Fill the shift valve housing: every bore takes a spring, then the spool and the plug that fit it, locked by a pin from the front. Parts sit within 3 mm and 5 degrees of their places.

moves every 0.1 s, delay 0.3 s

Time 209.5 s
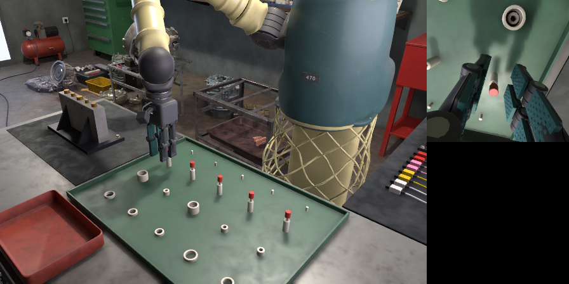C529 R467618451500600500426500567030e450496551

hold
R500496500
R501490500e504493502
R501482500
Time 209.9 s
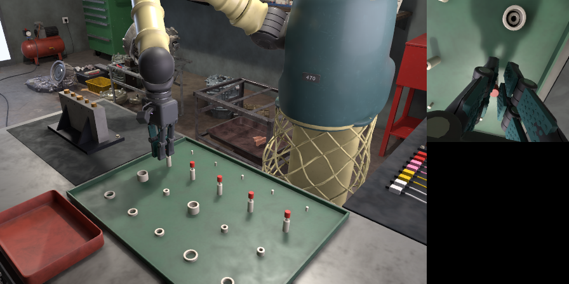C529 R468618451500600500426500567010e450496551

R501477500
R501477499
R501481499
R500486499
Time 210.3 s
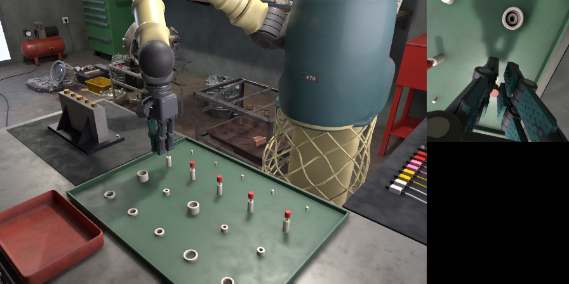C529 R468613451500600500426500567010e451493552

R500490499
R501495500
R501499500
hold
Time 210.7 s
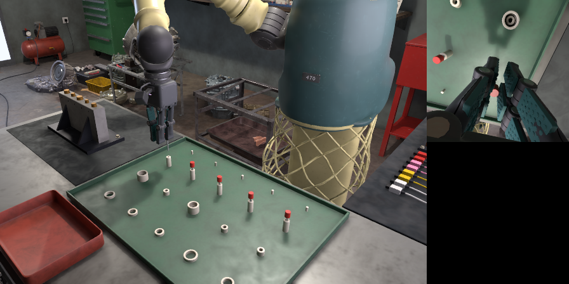C529 R468605451500600500426500567010e452491556

hold
R498500503500501500500
R495500507
R491499513498503502500e499495514
R487499518496506504500e501491521
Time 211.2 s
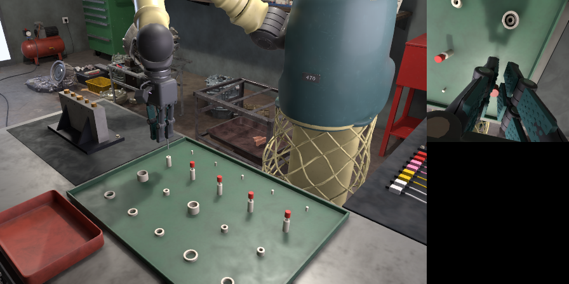C529 R468605451500600500426500567010e452490556

R485498521495510506500e504487524
R485498521494514508500e509482522
R487497519493515509500e513478517
R488497518493515510500
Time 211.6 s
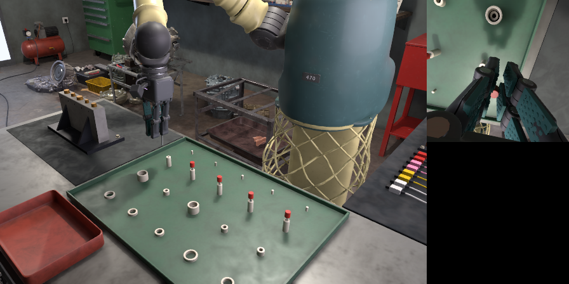C529 R463605457496600496431500573010e451489562

R487497519494515511500
R487498520494515512500
R488498520495514512500
R489498520495513513500
